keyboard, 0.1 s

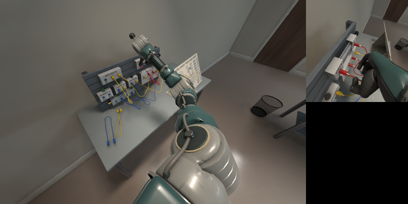R -66 376 702, -36 89 26, 73 10 68, 13, tips 17 27 107, 17 66 108, 6 44 74, -10 40 66, -21 39 60. Base. Head -51 48. Camera 1451, 0 75 67, 100 0 0

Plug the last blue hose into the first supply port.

> d6 r1 s6
